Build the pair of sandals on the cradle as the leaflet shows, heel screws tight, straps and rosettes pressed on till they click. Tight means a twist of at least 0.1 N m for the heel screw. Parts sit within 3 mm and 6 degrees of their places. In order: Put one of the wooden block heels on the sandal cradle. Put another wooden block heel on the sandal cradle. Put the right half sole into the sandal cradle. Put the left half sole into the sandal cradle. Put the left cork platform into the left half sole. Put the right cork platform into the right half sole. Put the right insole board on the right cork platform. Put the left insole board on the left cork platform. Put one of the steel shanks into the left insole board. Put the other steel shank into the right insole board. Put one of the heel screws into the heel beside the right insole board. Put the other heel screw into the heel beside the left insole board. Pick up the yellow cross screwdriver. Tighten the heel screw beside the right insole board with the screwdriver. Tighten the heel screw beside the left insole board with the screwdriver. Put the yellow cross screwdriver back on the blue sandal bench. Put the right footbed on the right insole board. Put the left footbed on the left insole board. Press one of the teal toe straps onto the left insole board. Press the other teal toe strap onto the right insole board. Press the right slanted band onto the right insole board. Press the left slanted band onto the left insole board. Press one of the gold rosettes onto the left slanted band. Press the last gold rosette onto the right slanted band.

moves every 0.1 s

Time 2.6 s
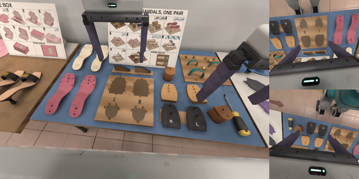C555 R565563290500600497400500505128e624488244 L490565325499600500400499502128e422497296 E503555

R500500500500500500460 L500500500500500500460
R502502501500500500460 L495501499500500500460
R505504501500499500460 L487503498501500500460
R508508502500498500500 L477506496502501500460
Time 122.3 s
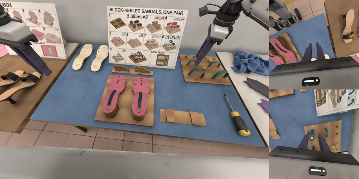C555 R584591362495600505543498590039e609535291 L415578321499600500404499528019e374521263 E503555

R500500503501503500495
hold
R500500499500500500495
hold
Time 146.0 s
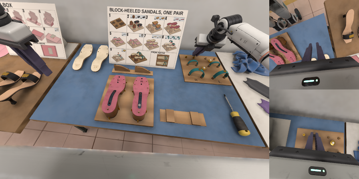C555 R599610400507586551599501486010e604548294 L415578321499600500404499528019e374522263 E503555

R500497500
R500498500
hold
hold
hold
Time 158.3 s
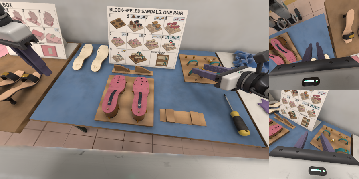C555 R580591346467543584593501536057e632572223 L415578321499600500404499528019e374522263 E503555

R545505486511505504500
R543504482511506503500
R540505476511508503500
R536506470511510502500
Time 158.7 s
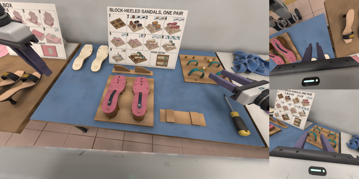C555 R599593339473527592596501528057e628571203 L415578321499600500404499528019e374522263 E503555

R530508465510512501500e467510451
R524509461509514501500e449526452
R518508459508514501500e434532455
R514508459507513501500
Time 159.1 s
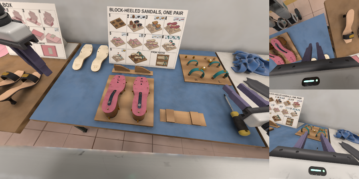C555 R610596323492513599600501508057e608579182 L415578321499600500404499528019e374522263 E503555

R511507464507511500500
R509506470506510500500
R506504478504507500500
R504503485503505500500
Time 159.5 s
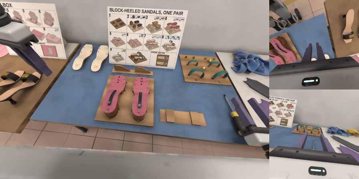C555 R615598309506505600600501493057e579589174 L415578321499600500404499528019e374522263 E503555

R503502493
hold
hold
hold
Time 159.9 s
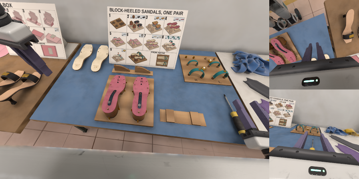C555 R616599308509503600600501491057e574591175 L415578321499600500404499528019e374522263 E503555

hold
R500502497
R499505494
R499509490
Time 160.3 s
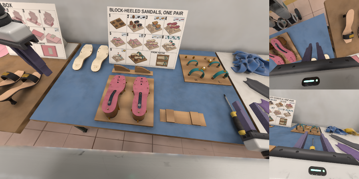C555 R615600306509503600600501491057e572591175 L415578321499600500404499528019e374522263 E503555

R499511488
R499513486
R499515484
R499516484
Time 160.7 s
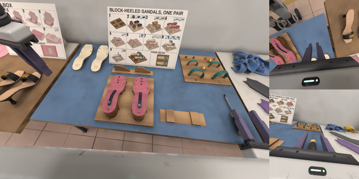C555 R615606299509503600600501491057e563592175 L415578321499600500404499528019e374522263 E503555

R498517486
R499516489
R499513491
R499510494
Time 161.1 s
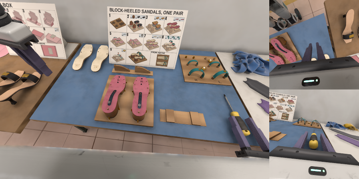C555 R615613295509503600600501491057e556592176 L415578321499600500404499528019e374522263 E503555

R499507496
R500504498
hold
hold
R500500500
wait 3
R500501500
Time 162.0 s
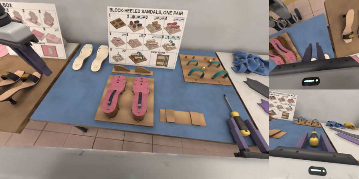C555 R614614294509503600600501491057e555593177 L415578321499600500404499528019e374522263 E503555

R501502500
R501503500
hold
R500502500500501500500
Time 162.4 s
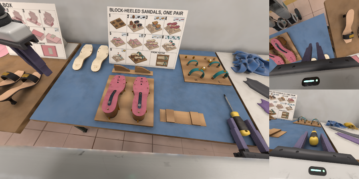C555 R615615294509503600600501491057e555593177 L415578321499600500404499528019e374522263 E503555

hold
hold
hold
R500500500499500500460
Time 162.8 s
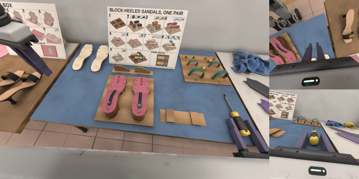C555 R615615294510504599600501490057e555593177 L415578321499600500404499528019e374522263 E503555

R500500500499500500460
R500500500500500500460
hold
R500500500500500500460
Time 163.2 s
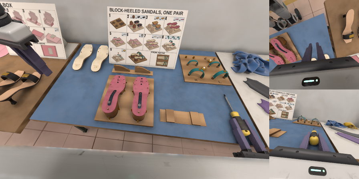C555 R615615294510504599600501490033e555593177 L415578321499600500404499528019e374522263 E503555

R500500500500500500466
hold
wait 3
R500493501
R500484504
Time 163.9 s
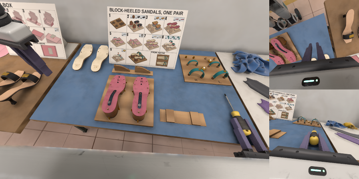C555 R615613294510504599600501490033e555593177 L415578321499600500404499528019e374522263 E503555

R500475510
R500470516501499500500
R500468524
R499469530
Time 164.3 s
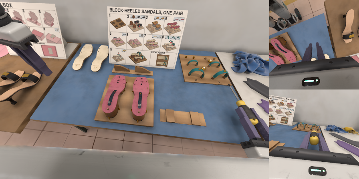C555 R615601303509504600600501491033e565590174 L415578321499600500404499528019e374522263 E503555

R494471534500497500500
R489475536500493500500
R485481539500489500500
R481485541500487500500e571485525
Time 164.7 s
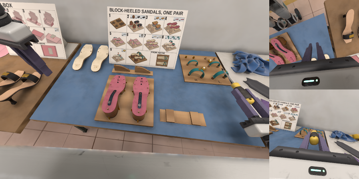C555 R609591319496504600600501504033e593585176 L415578321499600500404499528019e374522263 E503555

R479486540499486500500e567482531
R477487537498486499500e557482536
R473486534496487499500e545486538
R468486530494488498500e531495539
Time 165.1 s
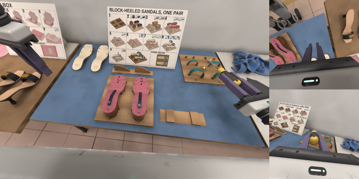C555 R597585334476509597597501524033e618578192 L415578321499600500404499528019e374522263 E503555

R465486525491491497500
R463487520489493497500
R462487515488495496500
R460487512488495495500
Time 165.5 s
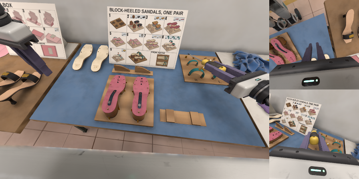C555 R581579342467527591594499534032e624582211 L415578321499600500404499528019e374522263 E503555

R462488510488496496500
R464489509488496496500
R466489508489496496500
R469490507490496496500e508480552
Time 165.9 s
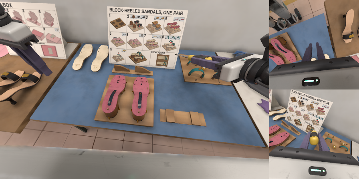C555 R566575345466545583592499539032e629577235 L415578321499600500404499528019e374522263 E503555

R470490507490496497500
R467489505489496496500
R463488503489495495500
R463487499488494494500
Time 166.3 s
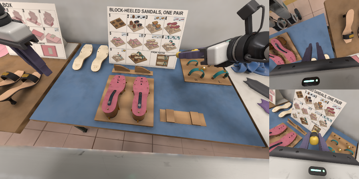C555 R551571346465561571589499545032e624572260 L415578321499600500404499528019e374522263 E503555

R464486494488494493500
R467487489489493492500
R469488486489493492500e475474542
R471489482489492492500e482466534
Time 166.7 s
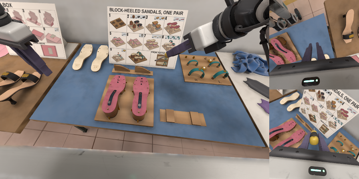C555 R537565341467576555584497554032e612563282 L415578321499600500404499528019e374522263 E503555

R473490478489492492500e486461527
R475491474490492492500e488460522
R477492472490492492500e487460518
R479492471490492492500e486461515
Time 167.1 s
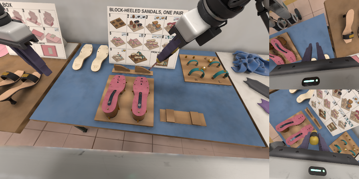C555 R527562329473588539577495564032e606546293 L415578321499600500404499528019e374522263 E503555

R479492470490491492500e484460513
R480492470490491491500e482461511 Le500501500
R481491470490491491500e480461509
R480491470490492492500e478462507
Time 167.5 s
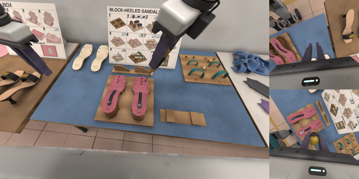C555 R519558315482596522567495574032e598528298 L415578321499600500404499528019e374522263 E503555

R480491470490492492500e476461504
R480491470490491491500e474462502
R481492471491492492500e472465500
R483497475492493493500e476472499
